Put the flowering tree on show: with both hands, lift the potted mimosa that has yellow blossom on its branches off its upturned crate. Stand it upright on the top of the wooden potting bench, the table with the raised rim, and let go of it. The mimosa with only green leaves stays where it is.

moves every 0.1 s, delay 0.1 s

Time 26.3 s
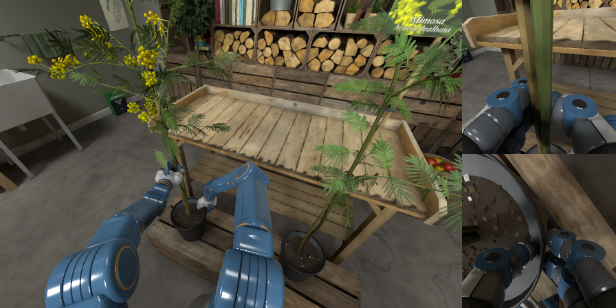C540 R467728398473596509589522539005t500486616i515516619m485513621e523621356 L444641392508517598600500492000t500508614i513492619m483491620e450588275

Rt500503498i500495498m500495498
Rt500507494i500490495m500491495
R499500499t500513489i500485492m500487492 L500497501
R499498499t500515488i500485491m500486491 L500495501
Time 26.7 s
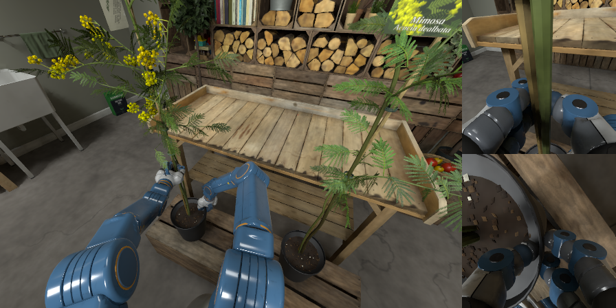C540 R468728398473596509589522539000t500488616i516513617m485509620e523620356 L444641392508517598600500492000t500508614i513492619m483491620e450588275

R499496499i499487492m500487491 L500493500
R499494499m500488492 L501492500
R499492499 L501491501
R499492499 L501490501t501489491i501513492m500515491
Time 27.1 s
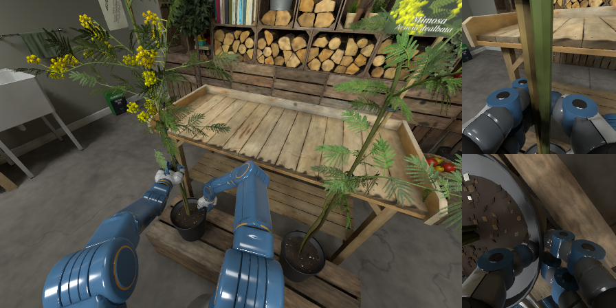C540 R468728397473596509590522539000t500490615i516513618m484509620e523620356 L444640392508518598600500492000t500508614i513492619m483491620e450588274

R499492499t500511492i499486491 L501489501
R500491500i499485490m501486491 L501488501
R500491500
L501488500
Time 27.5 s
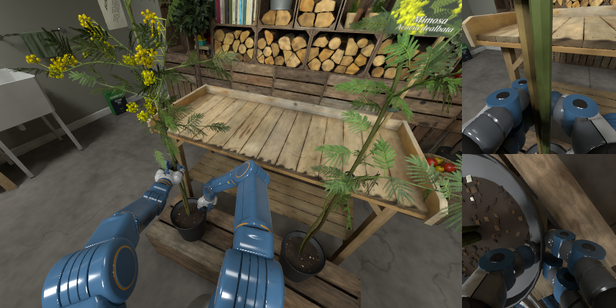C540 R468727397473596509590522539000t500492613i516514618m484510620e523619356 L444640392508519598600500492000t500508613i512492619m482491620e450587274

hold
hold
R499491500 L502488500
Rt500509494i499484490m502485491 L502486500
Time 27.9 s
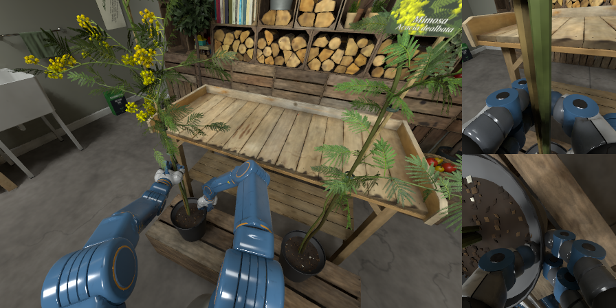C540 R468727397473596509590522539000t500492613i516514618m484510620e523619356 L444640392508519598600500492000t500508613i512492619m482491620e450587274

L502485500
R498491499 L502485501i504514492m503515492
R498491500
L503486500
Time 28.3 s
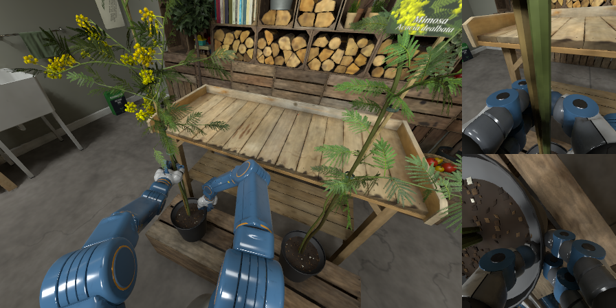C540 R468726397473596509590522539000t500492614i516514618m484510620e523618356 L444639392508519598600500492000t500508613i511492619m481490620e450587274

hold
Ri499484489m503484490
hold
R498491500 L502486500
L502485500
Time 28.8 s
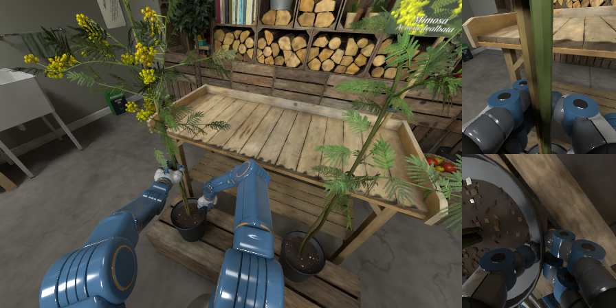C540 R468726397473596509590522539000t500492614i516514618m484510620e523618356 L444639392508519598600500492000t500508613i511492619m481490620e450586274

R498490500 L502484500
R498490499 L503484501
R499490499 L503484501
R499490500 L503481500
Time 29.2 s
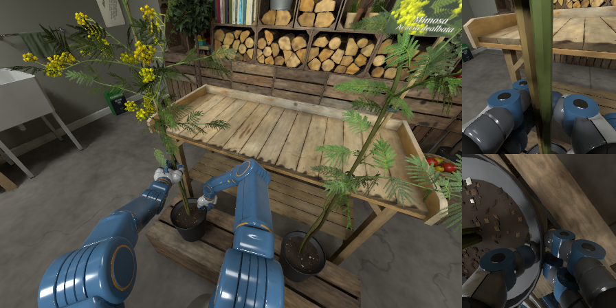C540 R468725397473596509590522539000t500492614i516513618m484510620e524617356 L444638392508519598600500492000t500508613i511492619m481490620e450586274

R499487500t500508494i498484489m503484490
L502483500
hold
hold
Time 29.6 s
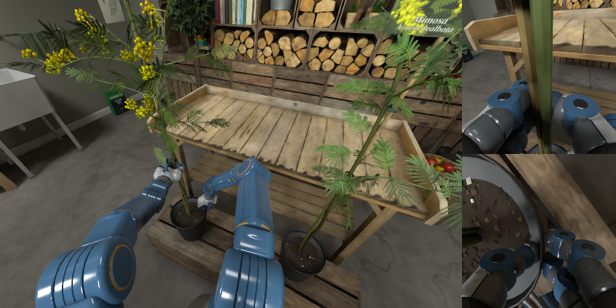C540 R468724397473596509590522539000t500492614i516513618m484510620e524616356 L444637392508519598600500492000t500508613i511492619m481490620e450585273

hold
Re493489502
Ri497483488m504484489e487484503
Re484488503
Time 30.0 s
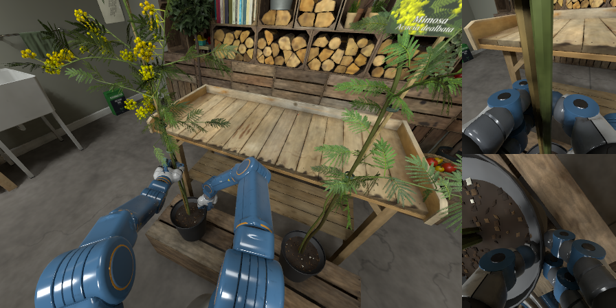C540 R468724397473596509590522539000t500492614i516513618m484510620e523615356 L444637392508519598600500492000t500508613i511492619m481490620e450585273

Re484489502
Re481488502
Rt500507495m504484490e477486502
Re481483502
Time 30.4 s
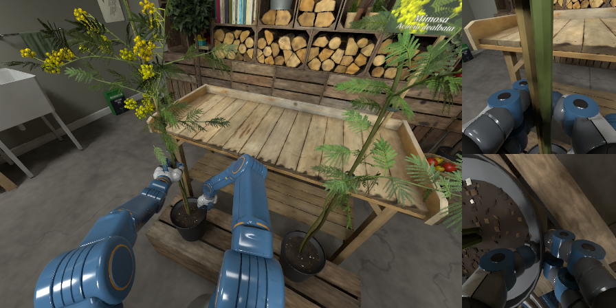C540 R468724397473596509590522539000t500492613i516513618m484510620e520613357 L444637392508519598600500492000t500508613i511492619m481490620e450584273

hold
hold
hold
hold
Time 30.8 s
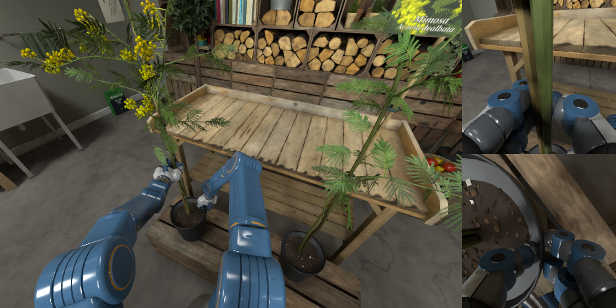C540 R468724397473596509590522539000t500492614i516513618m484510620e516610358 L444637392508519598600500492000t500508613i511492619m481490620e450585273

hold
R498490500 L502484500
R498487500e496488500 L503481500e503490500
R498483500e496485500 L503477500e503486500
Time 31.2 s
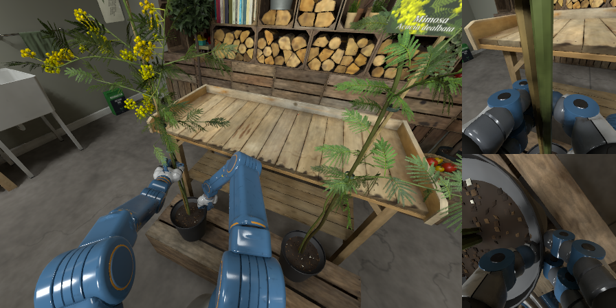C540 R468724397473596509590522539000t500492614i516513618m484510620e516609357 L444637391508519598600500492000t500508613i511492619m481490620e450584273

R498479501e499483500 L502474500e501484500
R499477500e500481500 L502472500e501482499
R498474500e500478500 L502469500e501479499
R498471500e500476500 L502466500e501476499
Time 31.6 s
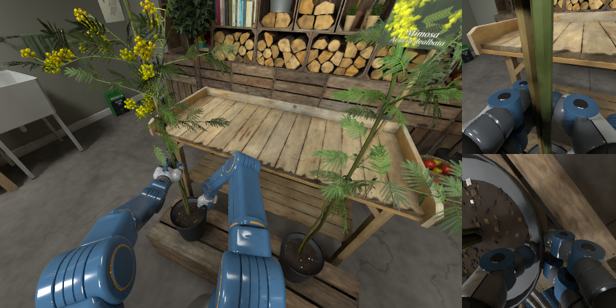C540 R468723397473596509590522539000t500492614i516513618m484510620e515609357 L444636391508519598600500492000t500508613i511492619m481490620e451584273

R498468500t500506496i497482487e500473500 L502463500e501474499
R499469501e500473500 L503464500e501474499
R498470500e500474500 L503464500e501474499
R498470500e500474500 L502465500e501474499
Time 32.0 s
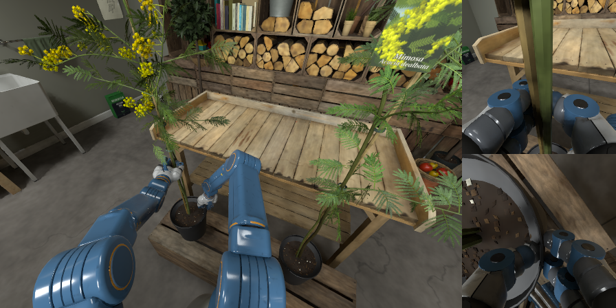C540 R468722397473596509590522539000t500492614i516513617m484510620e515608358 L444635392508519598600500492000t500508613i511492619m481490620e451583273

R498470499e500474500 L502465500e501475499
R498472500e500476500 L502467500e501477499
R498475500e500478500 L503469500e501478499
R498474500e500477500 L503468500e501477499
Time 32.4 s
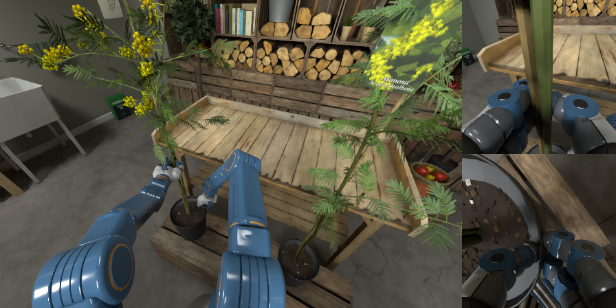C540 R468722397473596509590522539000t500491614i516512617m484510620e515607358 L444635392508519598600500492000t500508613i511492619m481490620e451583273

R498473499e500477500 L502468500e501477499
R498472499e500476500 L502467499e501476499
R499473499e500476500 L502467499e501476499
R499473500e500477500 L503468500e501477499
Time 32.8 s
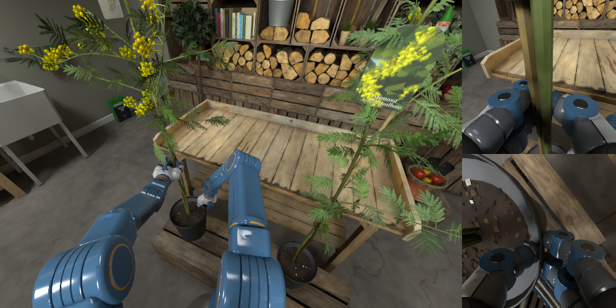C540 R468722397473596509590522539000t500491614i516512617m484510620e515608358 L444635391508519598600500492000t500508613i511492619m481490620e451583273

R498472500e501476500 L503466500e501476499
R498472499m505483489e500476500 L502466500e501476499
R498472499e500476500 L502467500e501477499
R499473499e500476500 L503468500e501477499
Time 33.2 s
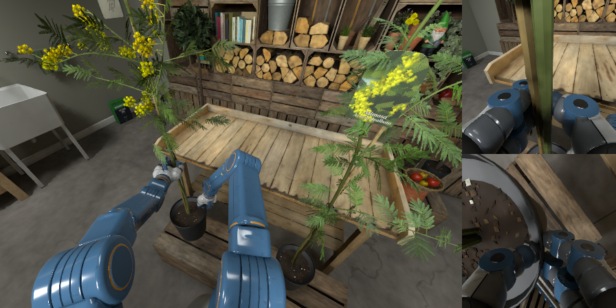C540 R468722397473596509590522539000t500491614i516512617m485510620e515607357 L444635391508519598600500492000t500508613i511492619m481490620e451583273

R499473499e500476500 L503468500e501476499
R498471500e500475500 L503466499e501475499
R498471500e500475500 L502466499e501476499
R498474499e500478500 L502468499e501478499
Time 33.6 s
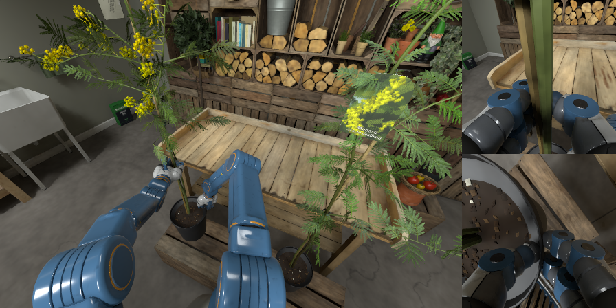C540 R468722397473596509590522539000t500491614i516512617m485510620e515608357 L444635391508519598600500492000t500508613i511492619m481490620e451583273

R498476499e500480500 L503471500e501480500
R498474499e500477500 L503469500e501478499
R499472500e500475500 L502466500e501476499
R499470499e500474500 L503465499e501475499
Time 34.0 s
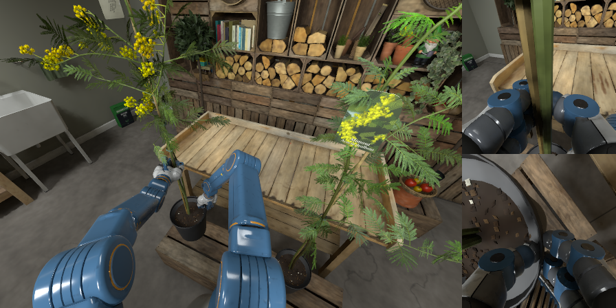C540 R468722397473596509590522539000t500491614i516512617m485510620e515608357 L444635391508519598600500492000t500508613i511492619m481490620e451583273

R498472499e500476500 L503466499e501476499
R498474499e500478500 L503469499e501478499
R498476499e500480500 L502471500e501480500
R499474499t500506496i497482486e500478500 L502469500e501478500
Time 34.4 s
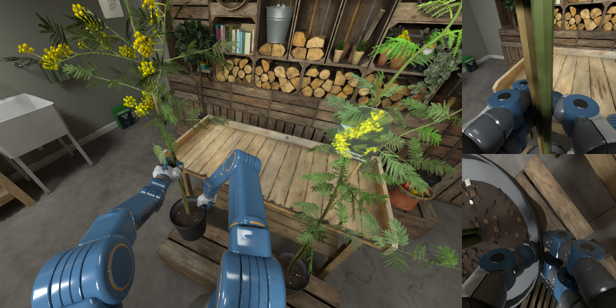C540 R468722397473596509590522539000t500491614i516512617m485510620e515607357 L444635391508519598600500492000t500508613i511492619m481490620e451583273

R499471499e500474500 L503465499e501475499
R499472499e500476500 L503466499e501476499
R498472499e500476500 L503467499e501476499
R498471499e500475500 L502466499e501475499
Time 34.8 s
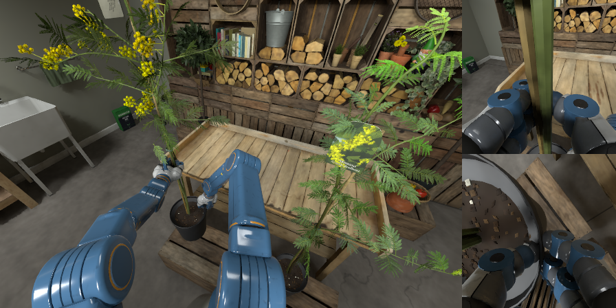C540 R468722397473596509590522539000t500491614i516512617m485510620e515607357 L444635392508519598600500492000t500508613i511492619m481490620e451583273

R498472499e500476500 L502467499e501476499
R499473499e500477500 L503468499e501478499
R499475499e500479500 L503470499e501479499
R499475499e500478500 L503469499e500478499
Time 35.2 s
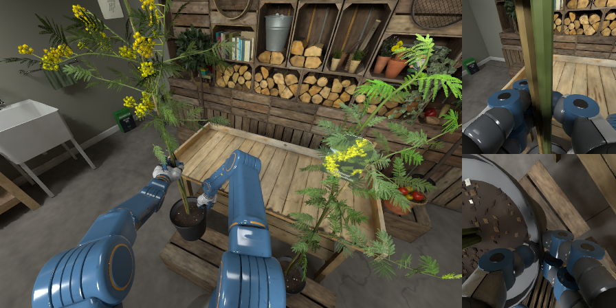C540 R468722397473596509590522539000t500491614i516512617m485510620e515607357 L444635391508519598600500492000t500508613i511492619m481490620e451583273

R498473499e500477500 L503468500e501477499
R498472499e500476500 L503467499e501477500
R498474498e500478500 L503469499e501478500
R499478499e499481500 L503472499e501480500
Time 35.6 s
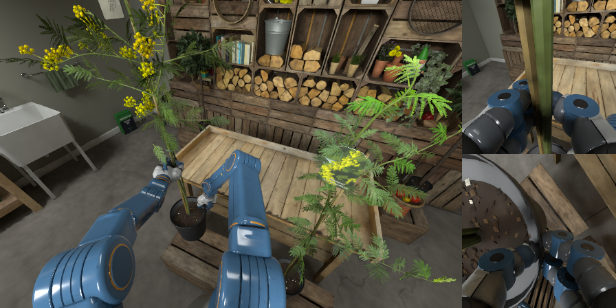C540 R468722397473596509590522539000t500491614i516512617m485509620e515608357 L444635391508519598600500492000t500508613i511492619m481490620e451583273

R499481499e499484500 L503476499e501483500
R499484499 L502479499e501488500
R499487499 L502482499e501491499
hold
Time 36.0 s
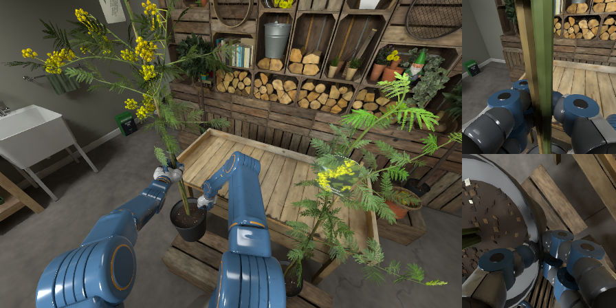C540 R468724397473596509590522539000t500491614i516511617m485509620e515609357 L444637391508519598600500492000t500508613i511492619m481490620e451584273

hold
R499490499 L503485499
R500486499 L505480499
R502480499 L507475499
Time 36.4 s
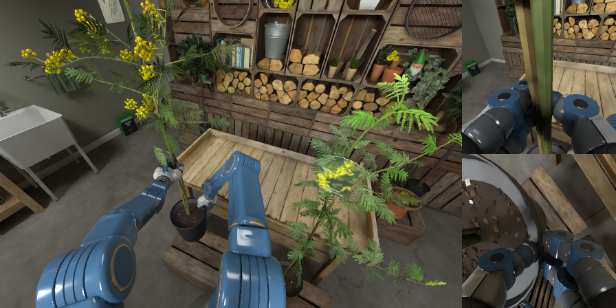C540 R468724397473596509590522539000t500491614i516511617m485509620e515609357 L444637391508519598600500492000t500508613i511492619m481490620e451584273

R505473498501501501500 L509468499502501499500
R507467497 L512462498
R509460497501501500500 L514455498502501500500
R511456497500501500500 L516450498
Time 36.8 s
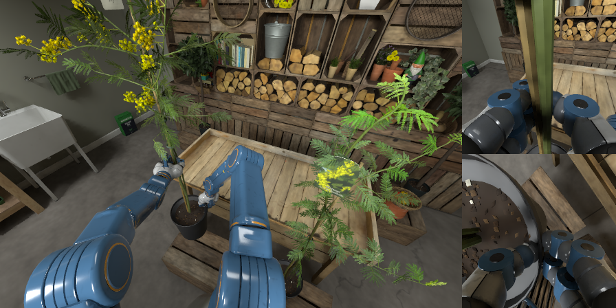C540 R471716396473596509590522538000t500490614i516511617m485509620e517601357 L446629391509519598600500491000t500508613i511492619m481490620e452579271

R512454497500501501500 L516448498502501500500
R512454497500501501500 L517448498502502499500
R512454497501501500500 L517449498502502499500
R513455498501502500500 L517450498502502499500
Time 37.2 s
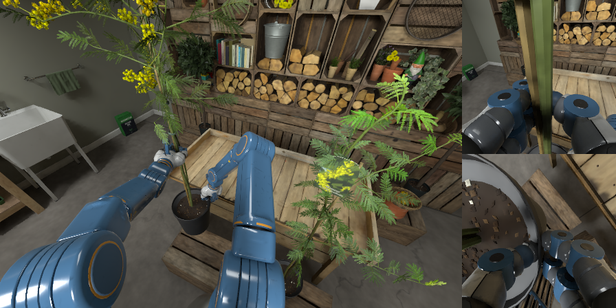C540 R476700396473596510591522536000t500490614i516511616m485509620e523587355 L452613391511519598599500489000t500508613i511492619m481490620e453569268

R516456501501502500500e512469488 L519452499503502499500
R520458504502501500500 L521454500504502499500
R524462508503501499500i497485488m504483489 L524458502504502498500
R527467511503502498500e519485489 L526464503505502497500
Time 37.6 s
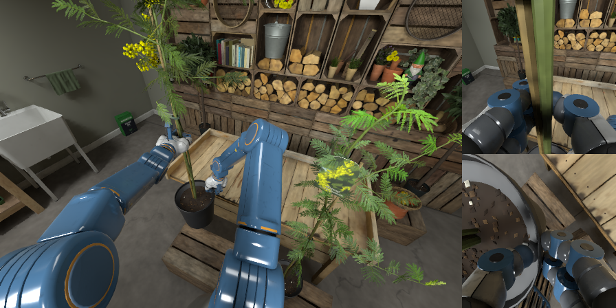C540 R484685397474596512592520534000t500490615i516510616m485509620e530574349 L458598392514517598599500486000t500508613i511492619m481490620e455563265

R528472513504502498500e519490490 L526470503506502498500
R530476516505502498500e514492492 L527474504506503497500
R532481518505502498500e511495494 L527480505506503496500
R532484520505502498500 L526484506507502496500
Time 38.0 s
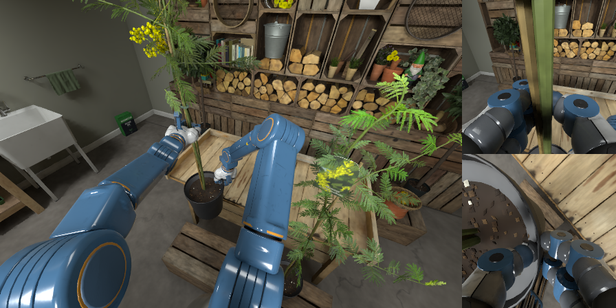C540 R496675403478596518594515532000t500489615i515510615m485509620e537569345 L468589395517512598598497483000t500508613i511492619m481490620e459563266

R533488520506502497500 L525489506507502497500
R533490521506502497500t500509495i497487490m503483489 L525491506507503497500
R532491521506502497500 L524493506507503496500
R532492522506503497500 L524494506507502496500
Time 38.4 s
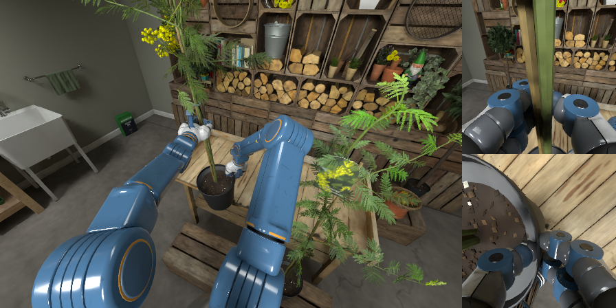C540 R510673413483595525595509530000t500489615i515509615m485509619e541570344 L478589399521504598598494479000t500508613i511492619m481490620e465568270

R532494522506503497500t500512493i497488493m503484490 L523496506507502496500
R532496521506502497500t500513491i497489494 L523498506507503496500
R528500518506502498500t500515490i498489496m501485491 L520501505506503497500
R521504513505501498500 L516503503505502497500
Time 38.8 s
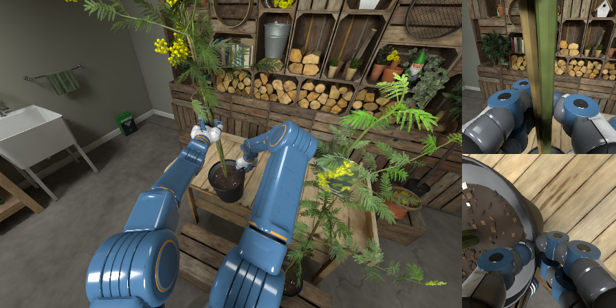C540 R524673423489594533596502527000t500486617i515506614m486507619e545575344 L488593404523495597597491476000t500508613i511492619m481490620e470579275

R511509506 L508505499
R504511500t500517489 L502505495503501499500
R500509497 L500501494
R500504497501501500500 L499497494
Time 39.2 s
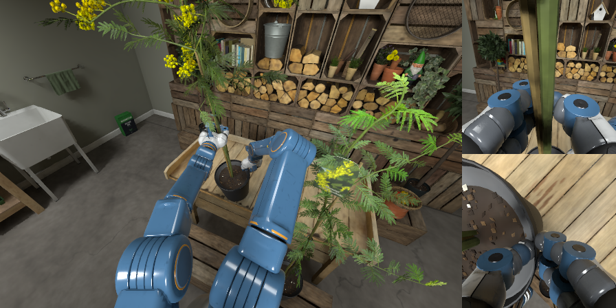C540 R530679427491593536597500526000t500486618i514505616m486506619e546582346 L492600406524492597596490475000t500508613i511492619m481491620e473589277

R502502496t500516489i500491495m501487492 L499496495
L498496497501502499500
hold
Rt500517489i500492495m500488493
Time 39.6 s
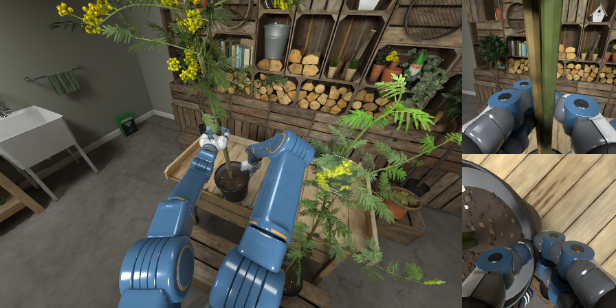C540 R530681428491592538597499525000t500485618i514504616m486505618e546583348 L493602407524490597596491475000t500509613i511493619m481491620e473591279

L497499497t500491494i503510494m502510494
Lt500497498i501503498m501504498
Rt500518488i500493495m499490494 Lt500501500i500499500m500499500
Lt500501500i500496499m500500497
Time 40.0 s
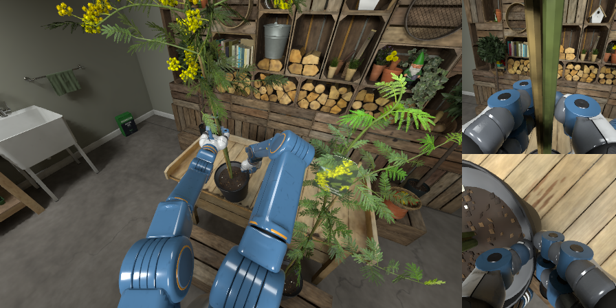C540 R530681428491592538597499525000t500484618i515503616m486504618e546583348 L493602407525490596596490474000t500510614i511493619m481491620e473591279

Lt500501499i501496497m501498497
Lt500501499i500496498m501500496
Lt500504499i501491500m501490500
Rt500519487i500494496 L498502499t500513500i502487501m502485500
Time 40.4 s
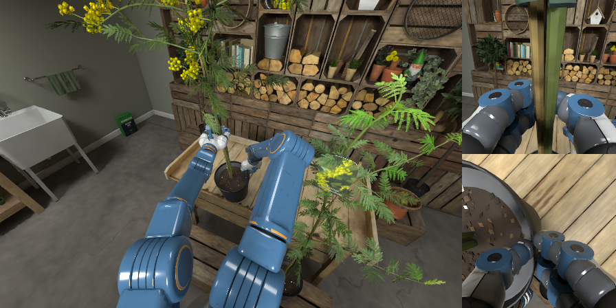C540 R530681428491592538597499526000t500485618i515504616m486504618e546583348 L493601406525489596596490474000t500513614i511490616m481492617e473590279

Rt500520486m498491494 Lt500518500i503481502m503483501
Lt500522499i503482500m502478501
Lt500528497i502482500m502478500
Lt500527498i502482500m501478500
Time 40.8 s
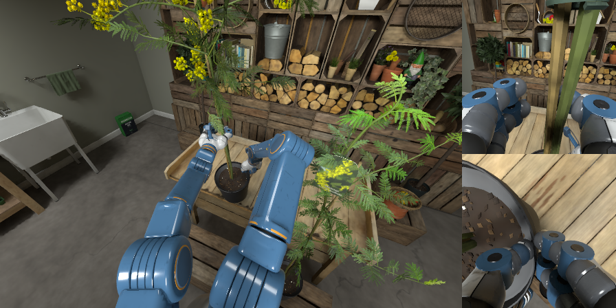C540 R530682428491592537597499525000t500485618i515504616m486505618e546583348 L492601406525489596596490473032t500530615i513475618m484476617e473590278

Lt500517501i501480500m501480500
R499495499 Lt500507502i501484500
Rt500520485i501493495m498492495 Lt500500502
hold
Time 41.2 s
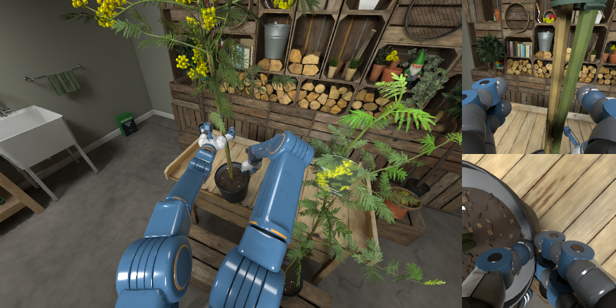C540 R530682428491592537597499525000t500485618i515504616m485505618e546583348 L492601406526489596596490473077t500553615i515455618m485453618e473590278

hold
hold
Ri501494496 L499500497
L494500491
